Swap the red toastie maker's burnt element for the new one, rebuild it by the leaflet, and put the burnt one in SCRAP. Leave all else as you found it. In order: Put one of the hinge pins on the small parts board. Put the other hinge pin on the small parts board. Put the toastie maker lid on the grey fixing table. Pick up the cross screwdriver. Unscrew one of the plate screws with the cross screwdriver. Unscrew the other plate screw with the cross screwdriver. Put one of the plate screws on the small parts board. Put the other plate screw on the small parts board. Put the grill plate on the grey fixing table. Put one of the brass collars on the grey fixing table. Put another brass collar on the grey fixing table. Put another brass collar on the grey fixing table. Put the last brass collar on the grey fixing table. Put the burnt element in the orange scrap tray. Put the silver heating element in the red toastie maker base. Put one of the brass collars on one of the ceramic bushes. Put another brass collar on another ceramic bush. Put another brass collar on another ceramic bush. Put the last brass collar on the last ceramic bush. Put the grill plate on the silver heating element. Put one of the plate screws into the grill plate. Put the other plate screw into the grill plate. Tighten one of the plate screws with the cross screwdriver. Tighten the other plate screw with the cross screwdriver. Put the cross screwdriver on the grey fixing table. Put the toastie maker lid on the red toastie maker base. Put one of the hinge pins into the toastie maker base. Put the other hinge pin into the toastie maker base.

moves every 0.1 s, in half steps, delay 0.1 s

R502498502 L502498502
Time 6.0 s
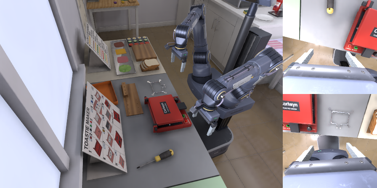C544 R551664485500600500462500592110e586602555 L568678379500600500462500592110e635609416

B505501497
B516505488
B532510476
B545514466
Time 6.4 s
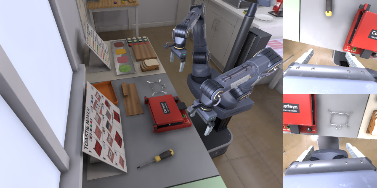C544 R546664484500600500465500594110e583602552 L559678378500600500465500594110e627609413

B553515461
B555515459
B550514462
B539511470
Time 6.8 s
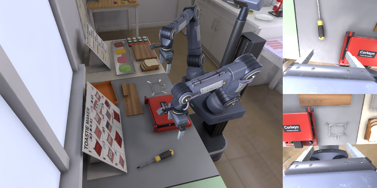C544 R525665481500600500476500597110e570602545 L526679373500600500475500597110e599609401

B525507481
hold
hold
hold
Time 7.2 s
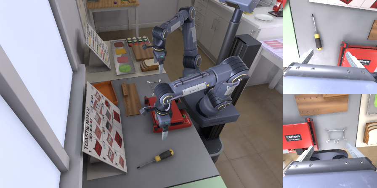C544 R520664481500600500479500598110e567602544 L518678374500600500479500598110e591608399

hold
hold
hold
hold
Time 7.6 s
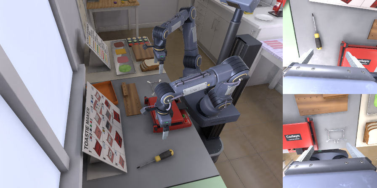C544 R519664481500600500479500598110e567602544 L517678373500600500479500598110e591609399

R502502500498502500460 L502500502502498500460
R498504498498506498460 L502502502502494498460
R497510495497512494460 L503506505505488495460
R495514491495518491460 L503508506509482493500
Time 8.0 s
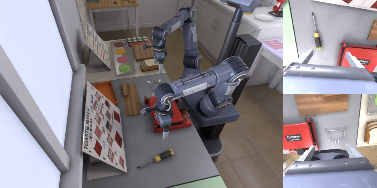C544 R519665480502600499483501599089e566603543 L518679374502600502475499597110e590609399

R491518489491524489460 L503510508513476494500
R490520486490526486460 L501510508513474494460
R488522488490528486468 L501510508513472492460
R489520488492528487500 L501512506513472492461
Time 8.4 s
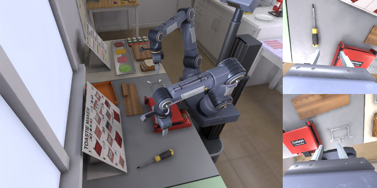C544 R517670478510599492501508600031e563603541 L517681375505599511457492590053e586611397

R489520488492528487500 L503514506514472490500
R490522486492528487500 L501512506513472492500
R489522488491526489500 L501512508513474492500
R491522489490526486500 L501510508513472492500
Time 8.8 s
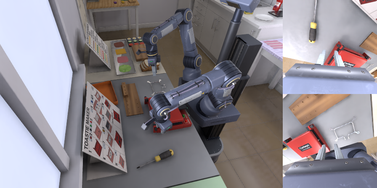C544 R514674475517597483522513597028e559604539 L517684376509597522440487579028e583613395

R489522488490528486500 L501510508513472492500
R490522486490528486500 L501510508513472492500
R490520486492528487500 L501510508513474492500
R490520486492528487500 L501510508513472492500
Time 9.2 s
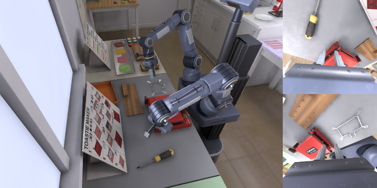C544 R512679472522594473542516589028e556605538 L517687377509594533425485564028e580615394

R486520488492526487500 L501510508513472492500
R486520486490528486500 L501512510513472492500
R486520486489528488500 L499512508513472492500
R488520488491528489500 L499510508515472492500
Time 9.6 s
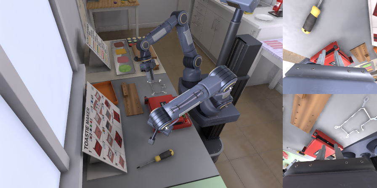C544 R508683469525589463560516578028e553607537 L517689379507590544413484546028e578617392

R487520490492526487500 L499508508513474492500
R488520488492528487500 L499510508513474492500
R488520488490528486500 L499512508513472492500
R488518484490528486500 L499512506513472492500
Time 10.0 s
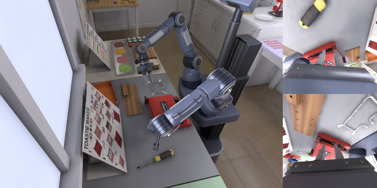C544 R505688466525585453576514564028e550608537 L516692380503585553405486527028e578618390

R488520486490528486500 L499510506513472492500
R488520486492526487500 L497510506513472492500
R486520488492528487500 L497510508513472492500
R486518488491528489500 L497510508513474492500
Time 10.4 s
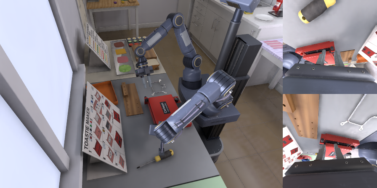C544 R502692463523579443588509548028e546610536 L516694381496579561401491506028e577620388

R486520488490528486500 L499510506513472492500
R486518488490526486500 L499510506513472492500
R485516490491524489500 L497508506513476494500
R489514490493522491500 L497508504511480493500
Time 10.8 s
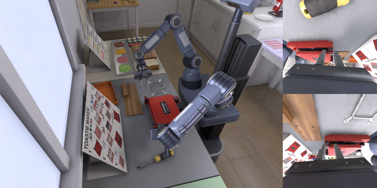C544 R499696460518573434595503530028e544612537 L515697382489573567401497487028e578620387

R493512495495516493500 L500504502507484495500
R496506497497510495500 L500502502505490497500
R498502500
R502500500
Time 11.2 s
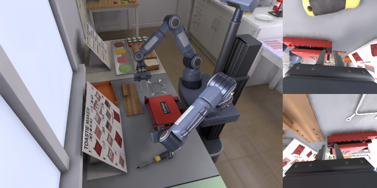C544 R497698459515571431598500521028e542612537 L514698382485571569402501479028e578621386

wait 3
L502498502
R502498502 L503496505
hold
hold
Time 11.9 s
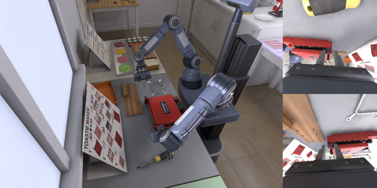C544 R498698459515571431598500522028e542612537 L515697382485571569402500479028e578621386

R502498502
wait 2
R502502498 L501500504
R503504496 L501504506
R505508491 L500510512
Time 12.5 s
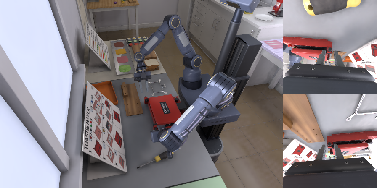C544 R498698459515571431598500522028e542613536 L515698383485571569402500479028e578621387

R506512487 L498514516
R504518482 L495518520
R503520480 L495520522
R505520480 L497520520
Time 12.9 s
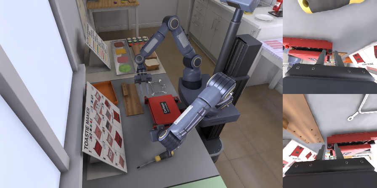C544 R498702455515571431598500522028e540614534 L514702386485571569402500479028e577621387

R506516483 L500518518500498502500
R506512489 L500512514
R503506494 L501504508
L499500504
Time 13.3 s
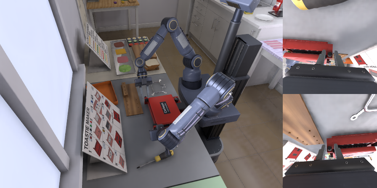C544 R499705452515571431598500522028e538615532 L513705389484571569402500478028e577621387

R502500500
hold
hold
R502498502500500500472 L502500502500500500472
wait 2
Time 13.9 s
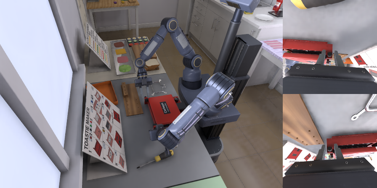C544 R499705452515571431598500522028e538615532 L513705389484571569402500478028e576621387

hold
hold
hold
hold
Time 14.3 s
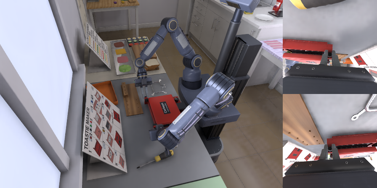C544 R499705452515571431598500521012e538615532 L513705389484571569402500478012e576621387

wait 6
L502498500
R502498502 L502496498
R501498504 L503496496
R501498508 L505496495
R500498512 L505496495500500500500
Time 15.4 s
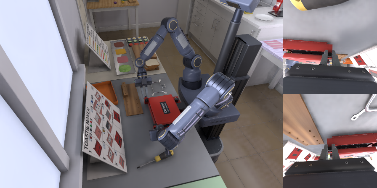C544 R499705452515571431598500521012e538615533 L513705388484571569402500478012e577621387

R500498514 L505496493
R500498514 L503496490
R500500514 L504498488
R500498514 L504498488
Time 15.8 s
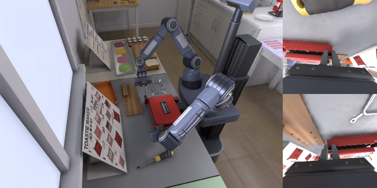C544 R498705455515571431598500521012e538615534 L514705386484571569402500478012e576621386

R500498514 L503498490
R500498512 L503498490
R500498514 L503498490
R498498514 L505498491
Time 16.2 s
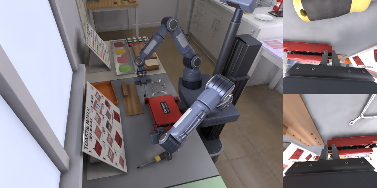C544 R498705457515571431598500521012e539615535 L514705384484571569402500478012e576622385

R498498516 L505500491
R498498514 L503500492
R498500512 L503498492
R499500508 L503496494
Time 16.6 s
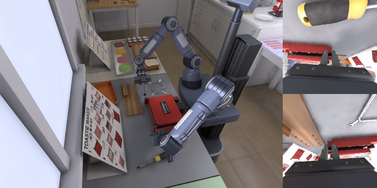C544 R497705460515571431598500522012e539615536 L515705382484571569402500478012e576623385

R499498506 L503498496
R499498506
L502498500
hold
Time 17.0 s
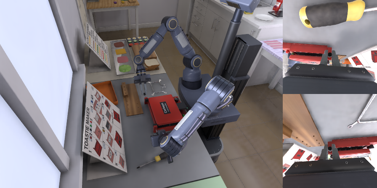C544 R497705460515571431598500522012e539615536 L515705381485571569402500478012e576623384

R502498500
hold
R502498502500500502500
R499498504501498504500
R497494508505494507500
R492490513509490511500
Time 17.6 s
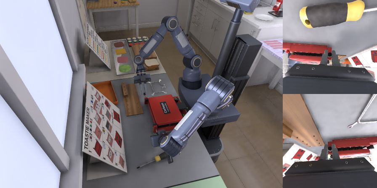C544 R497704461515572432597501523012e539614536 L515705381484571569402500478012e576623384

R490488517510486516500
R489486519511484520500
R489484521513482522500
R487484522515482524500
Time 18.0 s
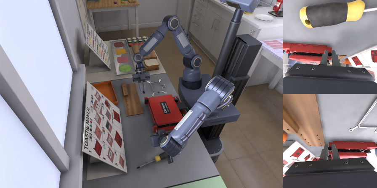C544 R495702464512578439594510532012e542612536 L515705381484571569402500478012e576623384

R487484522515482522500
R487484520515482522500
R487482520515480522500
R485480520515480522500
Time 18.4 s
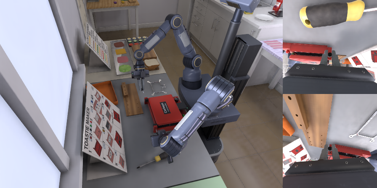C544 R492699468506586449586521546012e546610535 L515705381484571569402500478012e576623384

R485482522513482522500
R485484522513482522500
R485486522515482522500
R483484520515482522500
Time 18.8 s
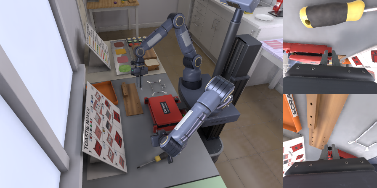C544 R488696472499591458575528559012e549608535 L515705381484571569402500478012e576623384

R481484522515482524500
R483488522515482522500
R483490522515482522500
R481490520513482522500
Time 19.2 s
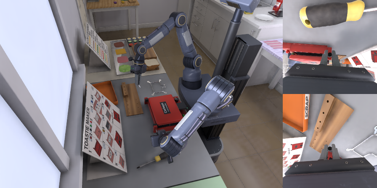C544 R484693476489594467562532572012e552607535 L515705381484571569402500478012e576623384

R481490520513480522500
R479492521515480522500
R479492519515482522500
R477494519513482522500
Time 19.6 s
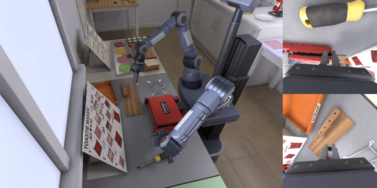C544 R480692480478594474546533583012e554606535 L515705381484571569402500478012e576623384

R477496519513482522500
R477496521515482522500
R477496521515482522500
R477498521515482524500
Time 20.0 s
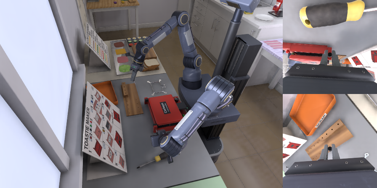C544 R475691483467592480530530591012e555606535 L515705381484571569402500478012e576623384

R475498521513482524500
R475498519513482522500
R473500518513482522500
R475502519515482522500
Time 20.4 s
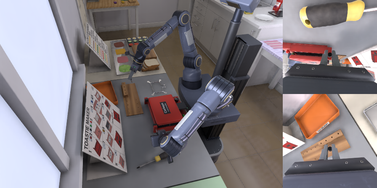C544 R470691487455588484513524596012e556605535 L515705381484571569402500478012e576623384

R477502519515482522500
R475500519515482522500
R475500519513480522500
R475500519513482524500
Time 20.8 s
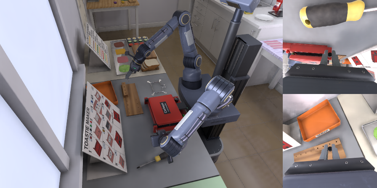C544 R464692491443581486497515599012e556605534 L515705381484571569402500478012e576623384

R477500517515482524500
R478502513515482522500
R482512512512484518500
R487528508506490513500
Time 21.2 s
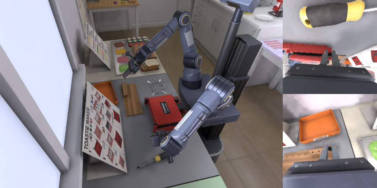C544 R459692493433573485482503598012e556605530 L515705381484571569402500478012e576623384

R493536505503496506500
R498530502
R500518502
hold
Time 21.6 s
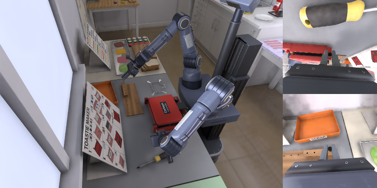C544 R458699494431570485479500598013e555606523 L515705381484571569402500478012e576623384

R502502502
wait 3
R502500502
R502502502
R500506500500498500500
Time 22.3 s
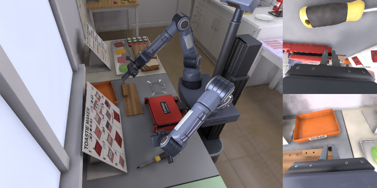C544 R458700494431570485479500598012e554607522 L515705381484571569402500478012e576623384

R498508500
R498508502
R499510504
R501510504
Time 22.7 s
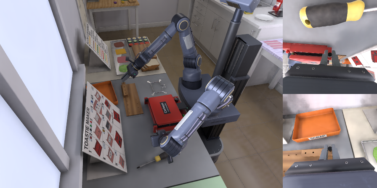C544 R457701494431570484478500598012e553607521 L515705381484571569402500478012e576623384

R504512503
R504510501
R502510500
R502510502
